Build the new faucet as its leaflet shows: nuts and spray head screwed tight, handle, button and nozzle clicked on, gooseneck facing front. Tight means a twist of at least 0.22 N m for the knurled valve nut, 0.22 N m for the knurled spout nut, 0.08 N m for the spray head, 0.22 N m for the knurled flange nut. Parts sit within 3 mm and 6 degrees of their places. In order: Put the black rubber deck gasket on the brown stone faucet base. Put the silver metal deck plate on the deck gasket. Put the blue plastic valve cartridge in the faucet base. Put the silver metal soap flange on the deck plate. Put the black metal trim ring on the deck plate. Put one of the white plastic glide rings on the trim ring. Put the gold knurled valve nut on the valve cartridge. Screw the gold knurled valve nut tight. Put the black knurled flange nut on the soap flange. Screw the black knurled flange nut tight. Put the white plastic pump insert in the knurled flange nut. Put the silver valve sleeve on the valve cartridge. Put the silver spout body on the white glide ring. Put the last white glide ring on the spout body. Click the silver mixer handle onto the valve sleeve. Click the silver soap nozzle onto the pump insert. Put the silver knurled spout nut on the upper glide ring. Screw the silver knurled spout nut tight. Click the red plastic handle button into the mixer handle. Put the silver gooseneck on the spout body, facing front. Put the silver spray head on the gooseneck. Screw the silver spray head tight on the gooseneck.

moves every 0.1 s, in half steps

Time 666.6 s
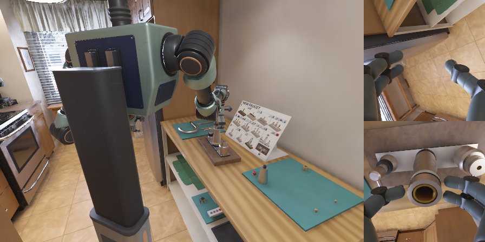C521 R554611513494600501520502402050t500466631i512533632m488533632e528557438 L423612533516572568478570432060t500539645i512462647m488462646e372571425

R497498497501454487500
R497498497502414495500
R500498496500392500500
R501498497500388500500
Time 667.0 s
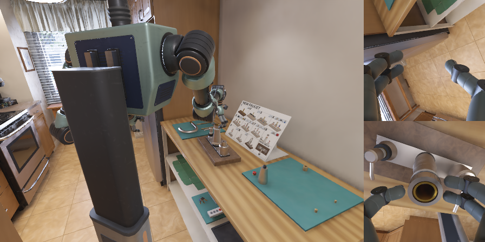C521 R553611513500600500565500424050t500466631i512533632m488533632e525558438 L423612533516572568478570432060t500539645i512462647m488462646e372571425

R501498497500386500500
R501498497500388500500
R501498497500388500500
R501498497500388500500
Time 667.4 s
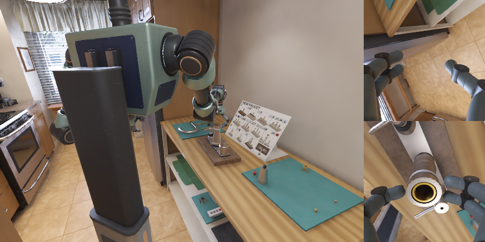C521 R554611513500600500600500495050t500466631i512533632m488533632e525558438 L423612533516572568478570432060t500539645i512462647m488462646e372571425

R499498498500386500500
R499498498500388500500
R501498497501386502500
R501498497501386502500
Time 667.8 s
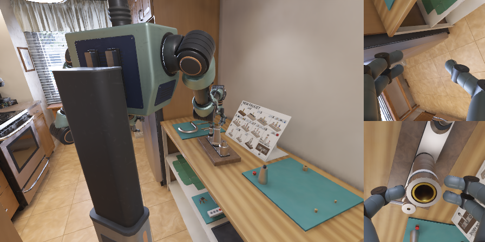C521 R553611513500600499571501570050t500466631i512533632m488533632e526558438 L423612533516572568478570432060t500539645i512462647m488462646e372571425

R501498497500388500500
R499498498500390500500
R499498498500386500500
R501498497500386500500
